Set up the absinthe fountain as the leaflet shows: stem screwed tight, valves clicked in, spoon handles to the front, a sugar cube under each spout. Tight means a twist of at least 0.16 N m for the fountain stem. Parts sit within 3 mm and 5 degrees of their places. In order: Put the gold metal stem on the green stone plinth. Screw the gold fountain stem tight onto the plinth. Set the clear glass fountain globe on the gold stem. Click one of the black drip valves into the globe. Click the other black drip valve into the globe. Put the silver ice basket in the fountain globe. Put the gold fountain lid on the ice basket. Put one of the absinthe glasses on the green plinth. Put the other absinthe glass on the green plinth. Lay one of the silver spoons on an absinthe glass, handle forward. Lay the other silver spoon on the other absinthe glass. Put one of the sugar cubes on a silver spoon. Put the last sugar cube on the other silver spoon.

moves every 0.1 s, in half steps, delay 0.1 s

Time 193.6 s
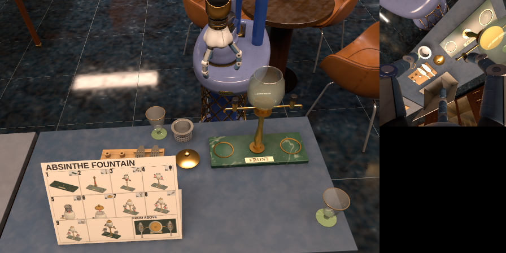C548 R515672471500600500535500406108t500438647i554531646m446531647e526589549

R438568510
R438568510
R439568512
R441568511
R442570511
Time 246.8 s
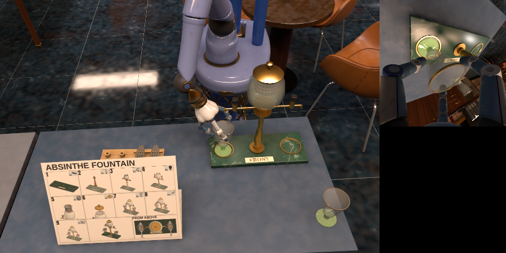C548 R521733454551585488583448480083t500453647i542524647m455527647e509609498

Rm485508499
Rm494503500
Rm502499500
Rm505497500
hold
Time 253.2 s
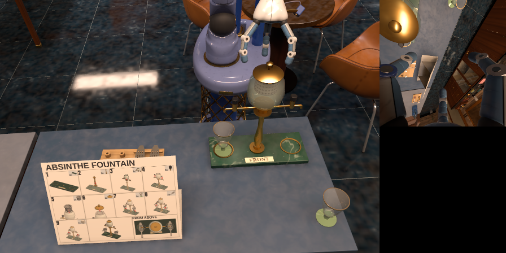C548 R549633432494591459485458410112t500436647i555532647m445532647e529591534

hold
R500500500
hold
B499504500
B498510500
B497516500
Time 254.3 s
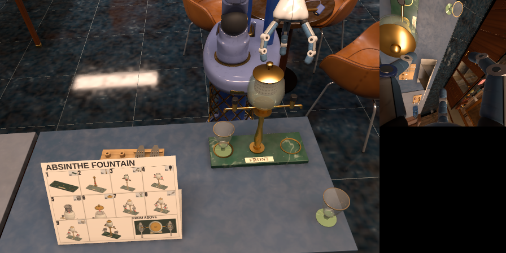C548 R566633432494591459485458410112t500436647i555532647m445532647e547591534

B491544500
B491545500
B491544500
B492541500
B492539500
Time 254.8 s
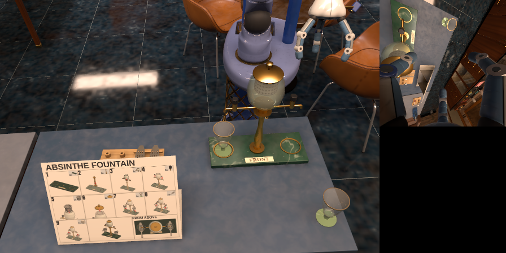C548 R589633433494591459485458410112t500436647i555532647m445532647e571591535

B493535500
B494531500
B495525500
B496518500
B498511500
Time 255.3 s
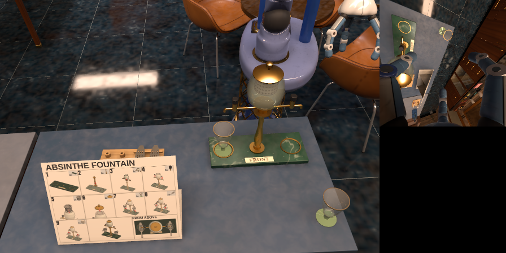C548 R606633434494591459485458410112t500436647i555532647m445532647e586591536

hold
hold
hold
hold
hold
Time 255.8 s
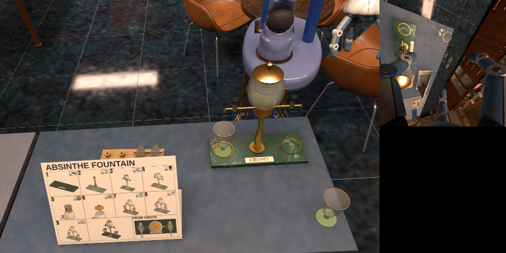C548 R608633434494591459485458410112t500436647i555532647m445532647e587591536

hold
R501510496500502500500
R503522491498504501500
R505536484496504501500
R506544479496506501500
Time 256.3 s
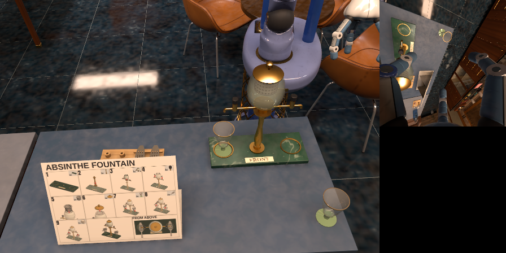C548 R608636432493590458483457411112t500436647i555532647m445532647e587591534

R510556473496508501500
R513568468494510502500
R511572465492510503500
R511574465492510503500
R511574465494510502500
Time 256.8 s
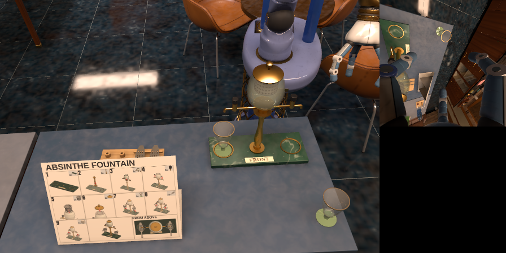C548 R610651425488589455478454414112t500436647i555532647m445532647e588592529

R512574466494510502500
R510574467494510502500
R508572468492510503500
R508574468492510503500
R510574467492510503500
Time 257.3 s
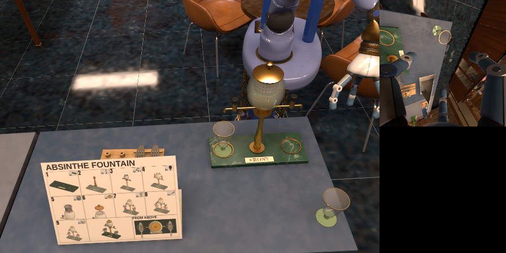C548 R613673415481586452470449420112t500436647i555532647m445532647e593598515

R512572466492510501500
R512572466494510500500
R512574466494512502500
R513574468492512503500
R513576470492510503500
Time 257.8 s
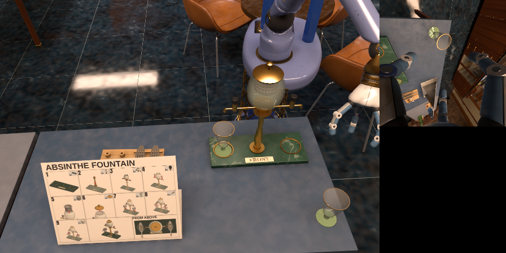C548 R616693406475583450463444426112t500436647i555532647m445532647e601607502

R511576469492510503500
R506574466494508502500
R503570463494506502500
R491568461496504501500
R480566458
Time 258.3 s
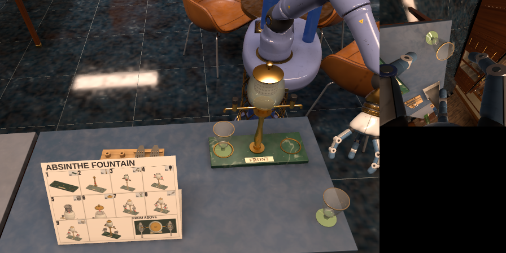C548 R618712397469580449459440431112t500436647i555532647m445532647e609620491

R477558461e496544461
R480546471e494538468
R486534477
R491524484
R492518488
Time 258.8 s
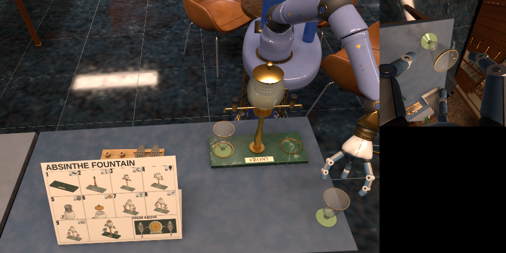C548 R614725389469580449458440432112t500436647i555532647m445532647e608629483

R492514490
R492518488
R489524485
R487526481
R487526481
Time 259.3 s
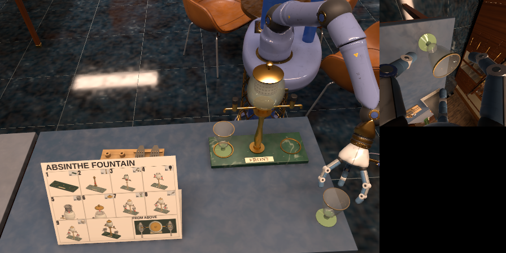C548 R611731386469580449458440432112t500436647i555532647m445532647e608635480

R487526481
R490526482
R491522486
R494514489
R496508495
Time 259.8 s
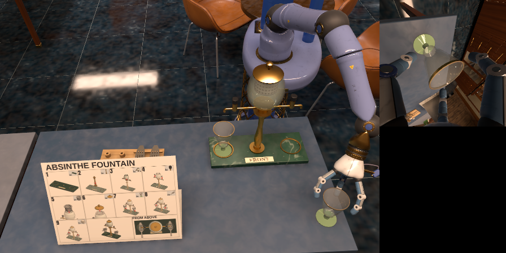C548 R608737381469580449458440432112t500436647i555532647m445532647e607641477

hold
hold
hold
R503502501
Rt500504500i498499500m502499500
R502502499t500506500i496498500m504497500
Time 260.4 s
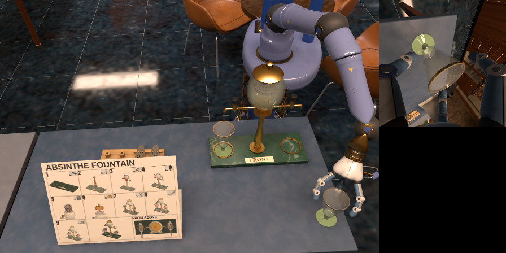C548 R608739381469580448458440432112t500436647i555532647m445532647e607642477

Ri496498500
Ri496498500m504497500
Ri496498500m504498500
Rt500501500i496498500m504498500
Rt500502500i496498500m504498500
Rt500503500i496497500m504498500
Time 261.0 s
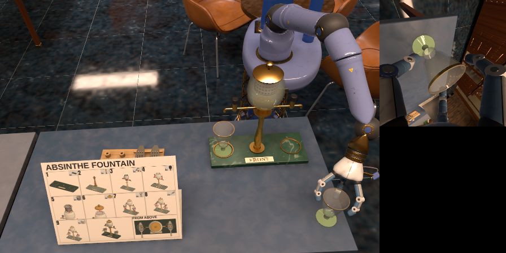C548 R609739381469580448458440432094t500443647i547527647m453527647e607642476

Rt500504500i496497500m504498500
Rt500504500i496497500m504497500
Rt500503500i496498500m504497500
Rt500503500i496498500m504497500
Rt500504500i496498500m504498500
Rt500505500i496498500m505498500
Rt500505500i496498500m505498500
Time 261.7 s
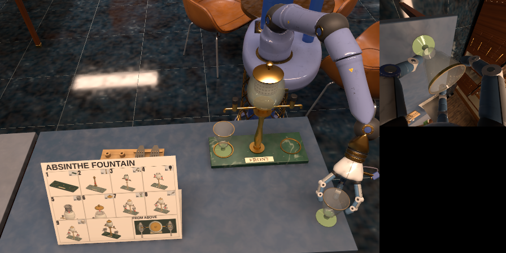C548 R609739381469580448458440432081t500449647i541523647m459523647e607642476

Rt500505500i496498500m500501500
Rt500505500i500501500m499500500
Rt500501500i498499500m503499500
Rt500504500i494496499m509495499
Rt500507499i489493498m513493498
Rt500509498i487493497m513493497
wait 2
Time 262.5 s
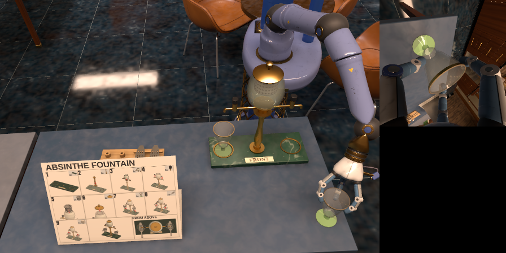C548 R609739381469580449458440432073t500454646i539521646m461522646e607642476

Rt500508499i488495498m512494498
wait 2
R500496500
R500494500
R500490500
R498488501
R498484501
R500482500
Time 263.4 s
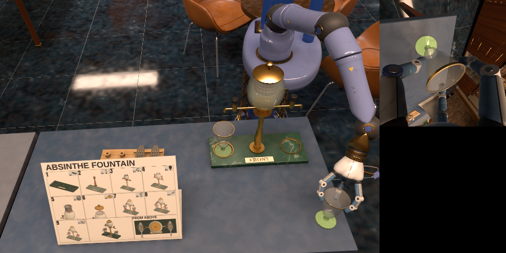C548 R608737381469580448458440432072t500456646i538521646m461521646e607640477

R500482500i487496498m513496498
R500482500
R501480502
R501480502
R500484500
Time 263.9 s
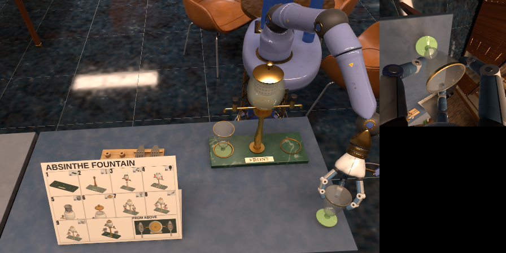C548 R609732381469580448458440432072t500456646i538521646m461521646e606638478

R500488500
R503490501
R501492502i487497498m514496498
hold
hold
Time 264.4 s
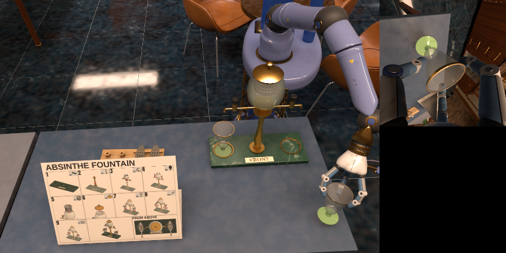C548 R609730381469580448458440432072t500456646i538521646m461521647e606637478

hold
R501496508500504500500
R502496518500506500500
R501498529500510500500
R500498538500514500500
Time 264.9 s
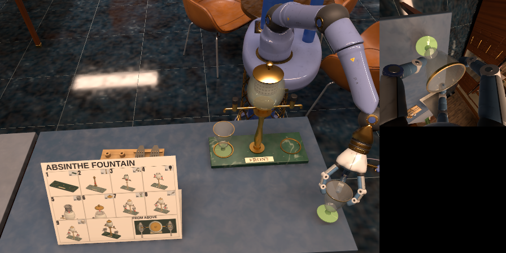C548 R609730384467580450456440434072t500456646i538521646m461521647e607635480

R501498548502516499500
R504498556501518497500
R505498559501520497500e511474520
R505496559502522499500t500505499i486497497m514497497
R504496558502522499500
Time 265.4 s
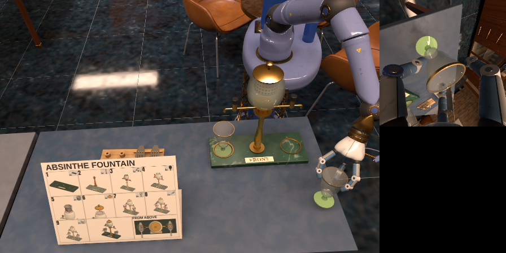C548 R609730397461581455445441441072t500456646i538521646m461521647e610629484

R504496556502520499500
R504496556504520499500i487498498
R502498556504522499500m514497498
R502498556502522499500
R500498557502520499500
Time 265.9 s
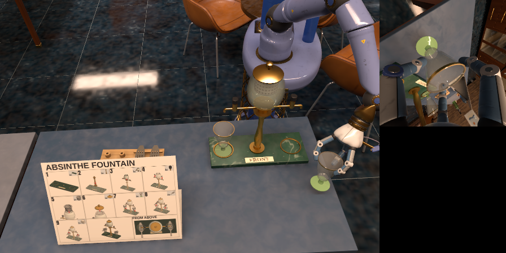C548 R610729412455582465434443451072t500456646i538522646m461522646e614624490

R502498556501520497500i486497498
R502498556501522497500
R503498558502522499500t500504500
R502498556502520499500
R502500556504520499500i486498498
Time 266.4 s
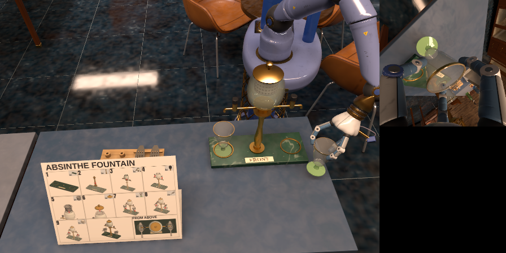C548 R611729429450583475425444466072t500457646i538522646m461522647e617619496

R502498556504520499500
R501498554502520499500
R497498554502520499500t500503499m514497497
R489498550501518497500
R484500546501514497500
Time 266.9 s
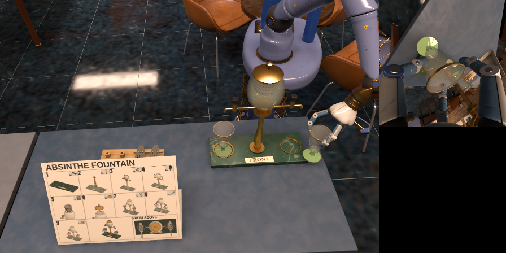C548 R610729444448584485419446479072t500457646i538522646m461522646e617615501

R471502539502508499500m514498498e484484509
R461504534e481484506
R453504528500502500500
R451502525m515498498
R457502523
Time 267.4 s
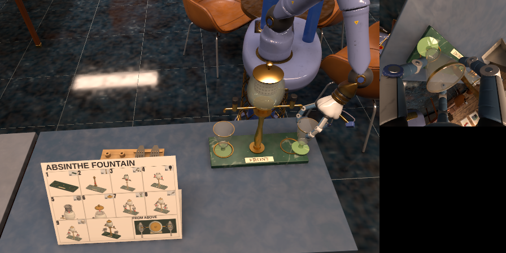C548 R599730452448584487418446482072t500457646i538522647m461523647e613610503

R465502520
R472502516
R480500511
hold
hold
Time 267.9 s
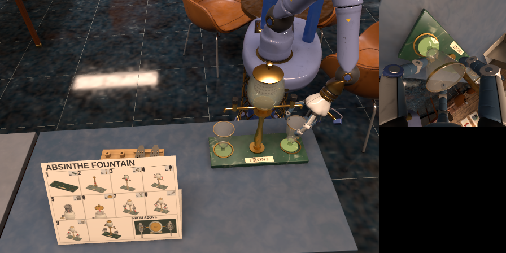C548 R593731456448584487418446482072t500458646i538522647m462523647e612609505

R500498500
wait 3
R500498500502500499500
R499500498501500497500
R501500497501500496500
R502500499501500496500
